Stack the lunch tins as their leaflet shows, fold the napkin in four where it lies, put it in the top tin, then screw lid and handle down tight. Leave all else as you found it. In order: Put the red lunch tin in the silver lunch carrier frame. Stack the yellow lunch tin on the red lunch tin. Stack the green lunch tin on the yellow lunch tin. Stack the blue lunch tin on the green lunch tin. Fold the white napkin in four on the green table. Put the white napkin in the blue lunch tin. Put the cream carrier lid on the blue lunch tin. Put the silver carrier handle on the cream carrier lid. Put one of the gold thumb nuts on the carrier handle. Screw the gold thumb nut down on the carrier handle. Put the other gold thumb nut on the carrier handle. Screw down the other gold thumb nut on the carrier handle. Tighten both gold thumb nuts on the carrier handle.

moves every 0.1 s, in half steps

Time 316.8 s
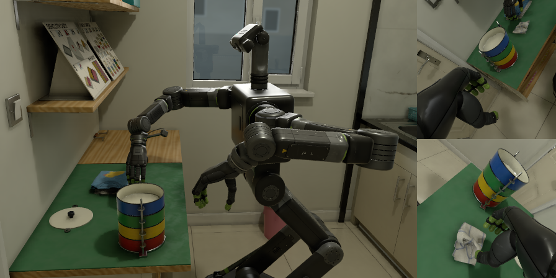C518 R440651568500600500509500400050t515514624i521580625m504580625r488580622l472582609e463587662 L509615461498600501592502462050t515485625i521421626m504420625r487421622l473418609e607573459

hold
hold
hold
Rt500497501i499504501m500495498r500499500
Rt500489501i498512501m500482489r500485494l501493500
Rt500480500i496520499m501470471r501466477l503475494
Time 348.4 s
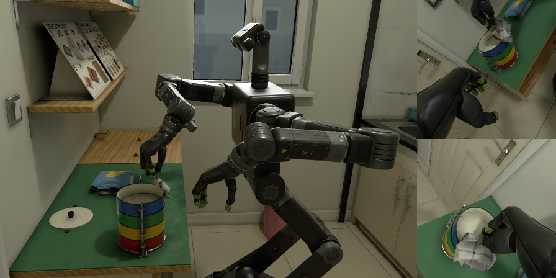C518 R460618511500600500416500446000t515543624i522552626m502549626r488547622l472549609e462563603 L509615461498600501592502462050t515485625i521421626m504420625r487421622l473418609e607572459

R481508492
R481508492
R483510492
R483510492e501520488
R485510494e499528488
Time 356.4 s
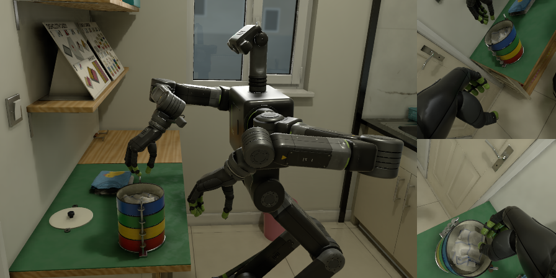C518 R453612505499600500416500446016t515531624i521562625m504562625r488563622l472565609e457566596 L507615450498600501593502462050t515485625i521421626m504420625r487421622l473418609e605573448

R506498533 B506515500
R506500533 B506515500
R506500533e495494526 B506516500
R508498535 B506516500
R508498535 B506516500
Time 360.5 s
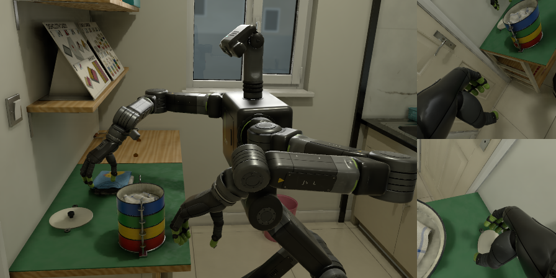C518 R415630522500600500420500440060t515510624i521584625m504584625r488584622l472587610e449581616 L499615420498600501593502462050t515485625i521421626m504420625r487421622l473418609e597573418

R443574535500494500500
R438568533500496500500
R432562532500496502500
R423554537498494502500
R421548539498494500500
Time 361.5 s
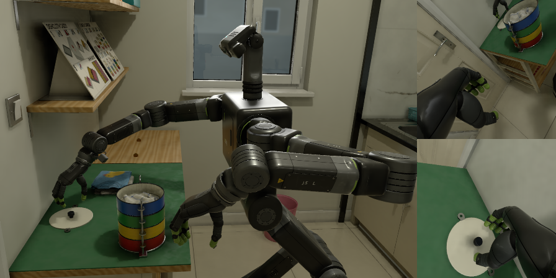C518 R383658538500600500426500433060t515510624i521584625m504584625r488584622l472587610e450594612 L499615420498600501593502462050t515485625i521421626m504420625r487421622l473418609e597574418

hold
hold
R500498500500498500500
hold
R500498502500500500500
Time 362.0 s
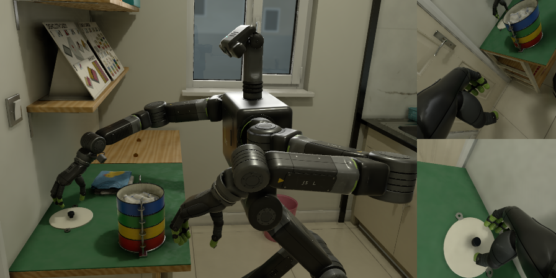C518 R382658538500600500426500432060t515510624i521584625m504584625r488584622l472587610e450594612 L499615420498600501593502462050t515485625i521421626m504420625r487421622l473418609e597573418

hold
hold
R500506500t500507500i500495500m500495500r500495500l500496500
R500516498500498500500
R498528498i500495500m500495500r500495500l500497500
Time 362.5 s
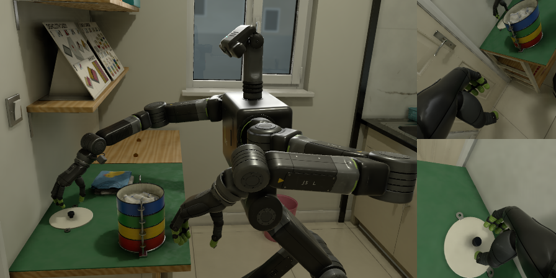C518 R382660538500600500427500432051t515514624i521580625m504581625r488581622l472583610e450595611 L499615420498600501593502462050t515485625i521421626m504420625r487421622l473418609e597573418

R496536502500498500500t500501500i500499500m500500501r500497500l500496500
R494540501t501508499i500496500m500498500
R496542502t500501500i500498500l500500499
R498532500t500507499i500495499m500497499r500499500l500499500
R500522502t500497500i501500500m500499500
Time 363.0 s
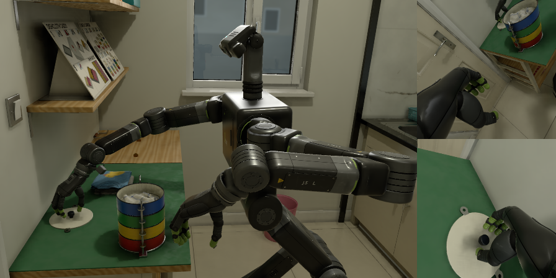C518 R381669537500600500427500431043t515519624i521577625m504578625r488578622l472580609e450600608 L499615420498600501593502462050t515485625i521421626m504420625r487421622l473418609e597574418

Ri500501500
hold
hold
hold
Rt500504500i500496500m500495500r500495500l500497500
hold
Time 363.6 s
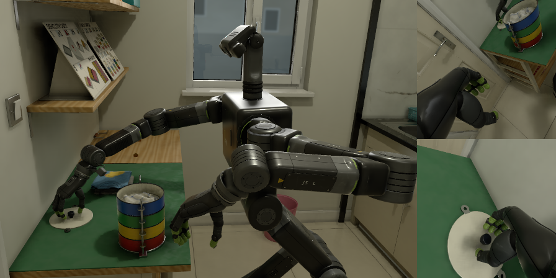C518 R381670538500600500427500432041t515519624i521575625m504575625r488575622l472577610e450601608 L499615420498600501593502462050t515485625i521421626m504420625r487421622l473418609e597573418

Rt500504500i500496500m500495500r500495500l501497500
Rt500503500i500496500m500495500r500494500l501496500
Rt500503500i500496500m500496500r500494500
Rt500503500i500496500m500495500r500494500l500497500
Rt500503500i500496500m500496500r500494500l500497500
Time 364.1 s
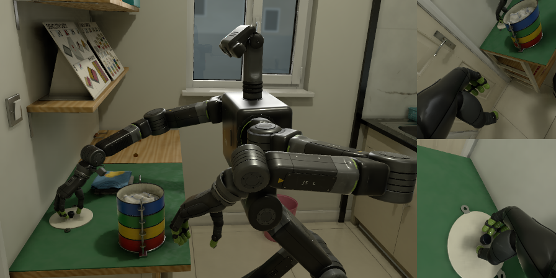C518 R381670538500600500427500432029t516524624i521568625m504567625r488566622l473572610e450601608 L499615420498600501593502462050t515485625i521421626m504420625r487421622l473418609e597573418

Rt500503500i500496500m500495500r500494500l500496500
Rt499503500i500496500m500495500r500494500l500495500
Rt499503500i500496500m499500500r500494500l500495500
R500500502t500504500i500496500m500501500r500494500l500494500
Rt500504500i500496500r500494500l500494500
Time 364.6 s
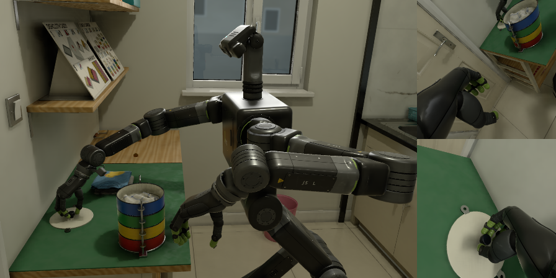C518 R381670538500600500427500432021t515528624i521563625m504565625r488557622l473565610e450601608 L499615420498600501593502462050t515485625i521421626m504420625r487421622l473418609e597573418

Rt500504500i500496500r500494500l500494500
Rt500504500i500501500l500494499
Rt501507498i500497499m500497499r500505499l500499499
Rt501514496i500493498m500496499l500501500
Rt501515495i500491497m500495498
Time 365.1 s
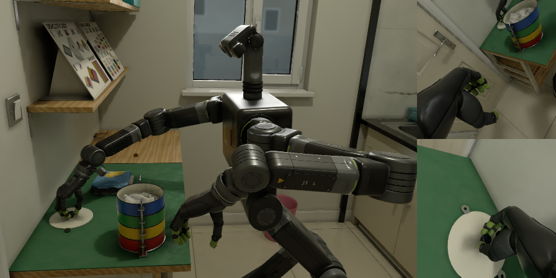C518 R381670538500600500427500432015t516533624i521560625m504565625r488557621l472560609e450601608 L499615420498600501593502462050t515485625i521421626m504420625r487421622l473418609e597573418

Rt501517495i499490497m500494498
Rt501517494i499491497
Rt501518494i499490497m500491498r500498500l500498500
Ri499489496m501491497
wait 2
R500492502500498500500
R500482502
R504468502i500492497m500490496l500499500e499478510
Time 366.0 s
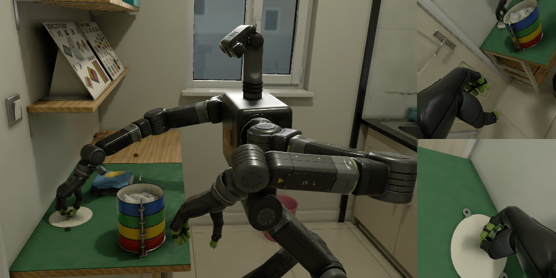C518 R381669537500600500428500431000t516543621i520553623m505560624r488556621l472559609e450600608 L499615420498600501593502462050t515485625i521421626m504420625r487421622l473418609e597573418

R510460503t501511495i500495498m500496499r500498499l500498500
R520454502t502513494i500492498m500498500
R500500502t502515493i499490497m500498500r500498499 L500498502
Rt502515493l500499500
Rt502515493i499488495m500497499l500498500
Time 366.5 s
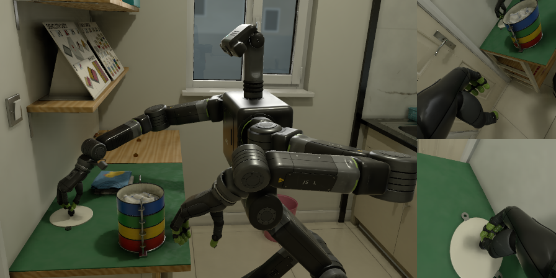C518 R382665538500600500428500431000t515546620i520554624m504554622r488554620l472557609e450598610 L499615420498600501593502462050t515485625i521421626m504420625r487421622l473418609e597573418

Rt503515493
Rt503515493l500498500
Rt500491504i501503501m500504503r500502502
Rt500495504i500499501m500500503r500498502l501498500
Rr500497501
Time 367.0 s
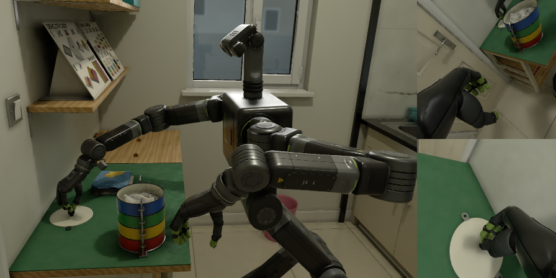C518 R382665538500600500428500431000t515543622i521555625m504555624r487555621l472554609e450598610 L499615420498600501593502462050t515485625i521421626m504420625r487421622l473418609e597573418

Rm500499501r500498500l500501500
R498500504t500490500i500508500m500508500r500508499l498511500
R495500509500498500500t500485500i500514500m500514500r500512500l500516500
R490500513t500481500i500518500m500517500r500515500l500516500
R490500517498498500500t500485500i500515500m500514500r500516500l500512500
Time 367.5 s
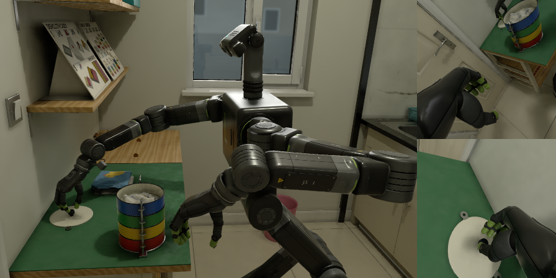C518 R381665539500600500428500430019t515530624i521564625m504564625r487562622l472566610e450598610 L499615420498600501593502462050t515485625i521421626m504420625r487421622l473418609e597573418

R490500515l501510500
R495500511
R497502508
R498506504
R498510502
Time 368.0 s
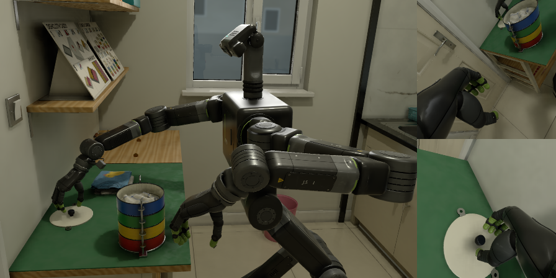C518 R379666541500600499429499430042t515518624i521576625m504575625r487576621l473578610e451599611 L499615420498600501593502462050t515485625i521421626m504420625r487421622l473418609e597573418

R502514500
R502516502
R500516502
R500514502
R500510500
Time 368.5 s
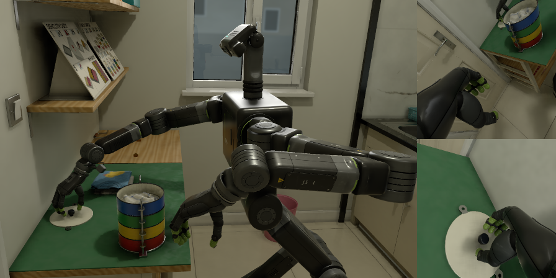C518 R379670541500600499429500430043t515518624i521576625m504575625r487576621l473578610e451601610 L499615420498600501593502462050t515485625i521421626m504420625r487421622l473418609e597573418

R500506502
hold
hold
hold
R498498500t500504500i500497500m500497500r500497500l500499500
R496498500t500505500i500495500m500495500r500495500l500497500
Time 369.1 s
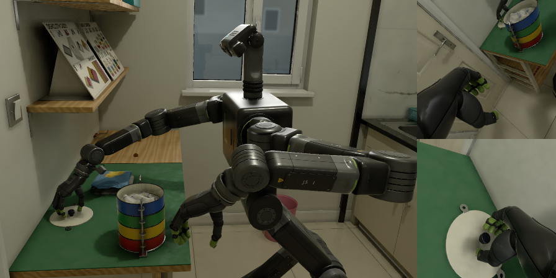C518 R379671541500600499429499430042t515518624i521576625m504575625r487575621l473578610e451602609 L499615420498600501593502462050t515485625i521421626m504420625r487421622l473418609e597573418

Rt500505500m500495500
Rt500504500i500496500m500495500r500495500l500497500
Rt500504500i500496500m500495500r500496500l500497500
Ri500496500m500495500r500496500l500497500
Rt500503500i500496500m500495500r500496500l500497500
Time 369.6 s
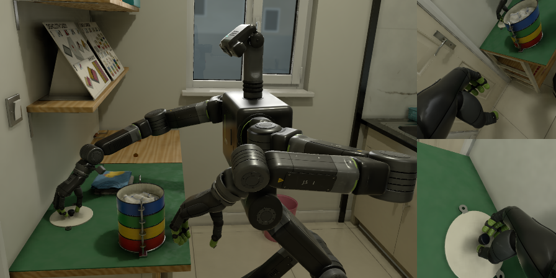C518 R379671541500600499429499430026t515526624i521568625m504566625r487567621l473573610e451602609 L499615420498600501593502462050t515485625i521421626m504420625r487421622l473418609e597573418

Rt500504500i500496500m500495500r500496500l500496500
Ri500496500m500495500r500496500l500496500
Rt500504500i500495500m500495500r500496500l500495500
Rt500499500i500495500m500499500r500496500l500495500
Rt500506499i500497499m500498499r500494500l500492500
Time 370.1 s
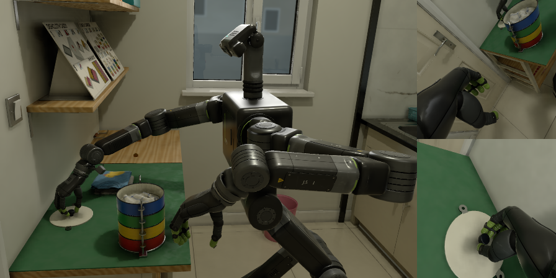C518 R379671541500600499429499430019t515528625i521563626m504561626r487562621l473567610e451601609 L499615420498600501593502462050t515485625i521421626m504420625r487421622l473418609e597573418

Rt502519494i500492497m500495497l500493500
Rt502526491i500489496m500493497
hold
Ri499487495m500492497r500499500l500498500
R498496500
R498490500
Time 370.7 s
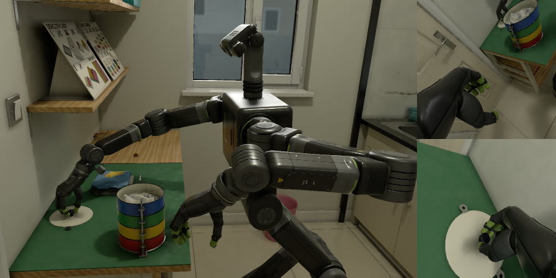C518 R379671541500600499429499430015t515531624i521562625m503560625r487556621l472558610e451602609 L499615420498600501593502462050t515485625i521421626m504420625r487421622l473418609e597573418

R500486500
R500482502
R500480502
R500474502t502524491i499485495m501491496
R504470502t503527489i499484494m501490496e497478510
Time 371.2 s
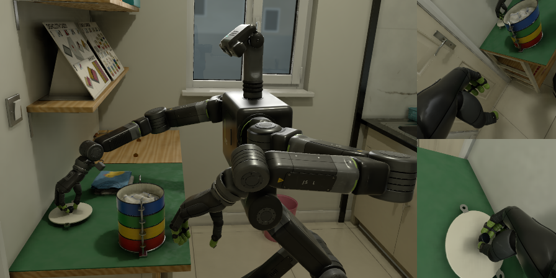C518 R379666541500600500429500430015t515532624i521562625m503560625r487556621l472558610e451599610 L499615420498600501593502462050t515485625i521421626m504420625r487421622l473418609e597573418

R510466501t503530487i499482493m501489495
R518470500t503531486i499481493
R524474499
R526478501
R522484503
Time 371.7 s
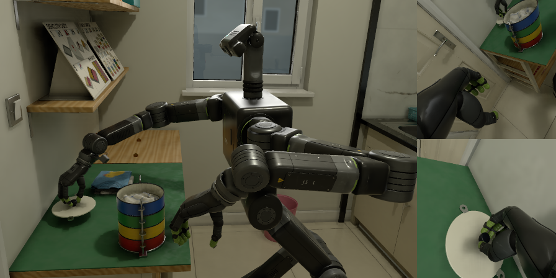C518 R383659541499600499429499430014t515533623i522563625m503561625r487556621l472558610e451595615 L499615420498600501593502462050t515485625i521421626m504420625r487421622l473418609e597573418

R512492501500500500500
hold
hold
hold
R508494501
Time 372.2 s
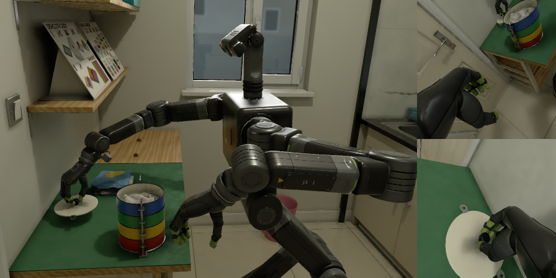C518 R385658541499600500429499430014t515533623i522563625m503561625r487556621l472558610e451594616 L499615420498600501593502462050t515485625i521421626m504420625r487421622l473418609e597573418

R522490501
R540482503500502500500
R554476506t503529487i498480492m502488495
R566464508
R570456504500502498500e513472540
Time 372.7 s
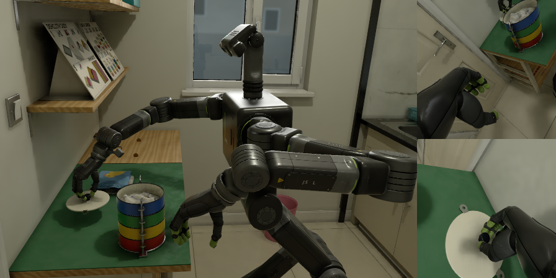C518 R398652541499600500428499431014t516533623i521563625m504561626r487556621l472558610e454592624 L499615420498600501593502462050t515485625i521421626m504420625r487421622l473418609e597573418

R566444500
R559436495
R545426491
R534420488 L500498502
R524418487
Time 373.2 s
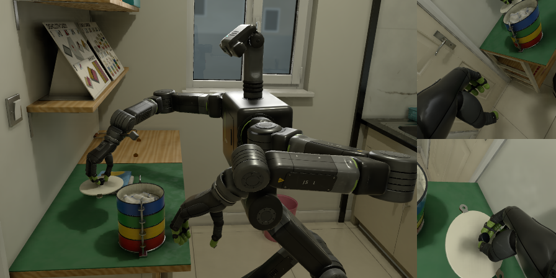C518 R410635539499600500427499431014t516533623i521563625m504561626r487556621l472558610e456583630 L499615420498600501593502462050t515485625i521421626m504420625r487421622l473418609e597573418

R522420483e495456493
R527424475
R536430470
R549440462
R558452457
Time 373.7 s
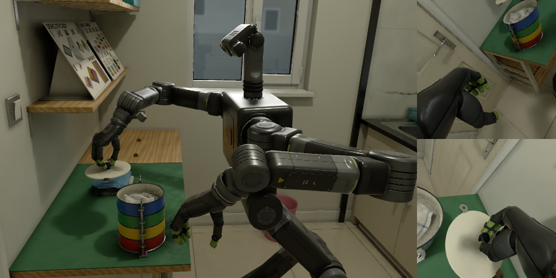C518 R420617531500600500427500431014t516533623i521563625m504561626r487556621l472558610e454574626 L499615420498600501593502462050t515485625i521421626m504420625r487421622l473418609e597573418

R564468453
R564480451
R569488448e482480449
R567492446
R567496446
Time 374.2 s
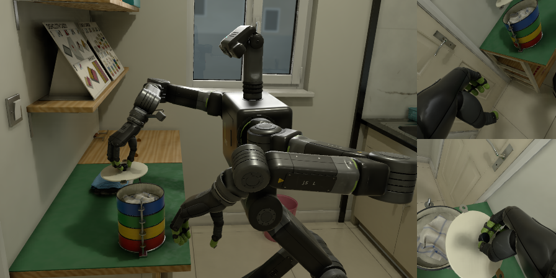C518 R437614517500600500427500431014t516533623i521563625m504561626r487556621l472558610e450569615 L499615420498600501593502462050t515485625i521421626m504420625r487421622l473418609e597574418

R563500447
R554514454
R545526463
R533526476
R522520487
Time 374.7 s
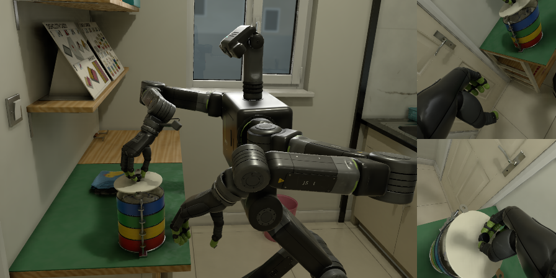C518 R449618507500600500427500431014t516533623i521563625m504561626r487556621l472558610e446570602 L499615420498600501593502462050t515485625i521421626m504420625r487421622l473418609e597574418

R510510497
R504504500
hold
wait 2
R498500502
R498504500
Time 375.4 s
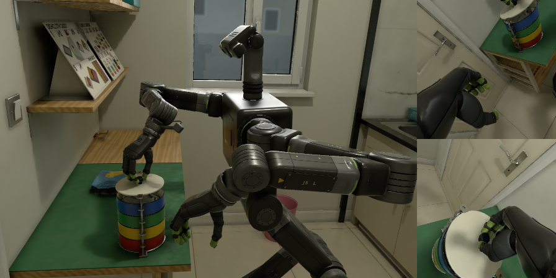C518 R450619507500600500427500431014t516533623i521563625m504561626r487556621l472558610e446571601 L499615420498600501593502462050t515485625i521421626m504420625r487421622l473418609e597574418

R498506500
R498508500
R498506502t502529488i499479492m500487494
R500506502
R500498502
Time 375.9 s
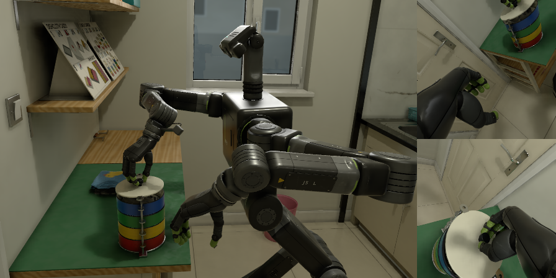C518 R450621506500600500427500431014t515533624i521562625m503560626r487556621l472558610e446572600 L499615420498600501593502462050t515485625i521421626m504420625r487421622l473418609e597574418

hold
hold
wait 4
R498500504
hold
R498502504
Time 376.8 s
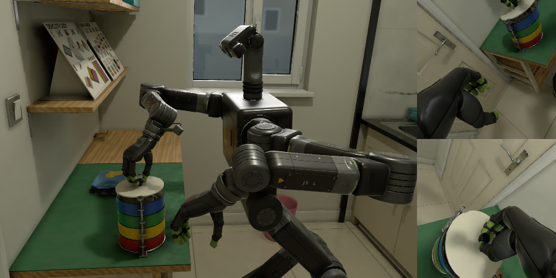C518 R450621507500600500427500431014t515532624i521562625m503560626r487556621l472558610e446572601 L499615420498600501593502462050t515485625i521421626m504420625r487421622l473418609e597574418

R500504504
R500504504
R500504502
R498504502
R498504502
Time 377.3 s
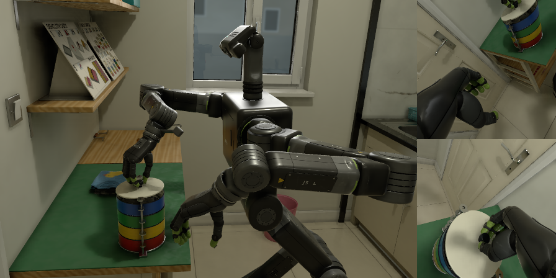C518 R450622507500600500428500431014t515532624i521562625m503560625r487556621l472558610e446573601 L499615420498600501593502462050t515485625i521421626m504420625r487421622l473418609e597574418

R498504502
R500502502
R500502502
R500502502
hold
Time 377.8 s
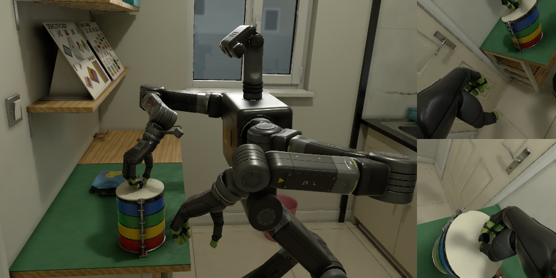C518 R450623507500600500427500431014t515532624i521562625m503560625r487556621l472558610e446574601 L499615420498600501593502462050t515485625i521421626m504420625r487421622l473418609e597574418

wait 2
R498500502
R498502502
R498506502
R498510502
R498510502
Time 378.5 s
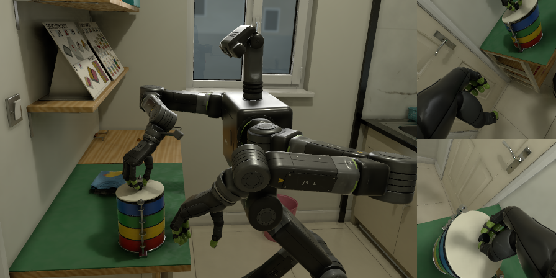C518 R450625507500600500428500431014t515532624i521562625m503560625r487556621l472558610e446575601 L499615420498600501593502462050t515485625i521421626m504420625r487421622l473418609e597574418

R498508502
R498508502
R500508502
R500508502
R500508502
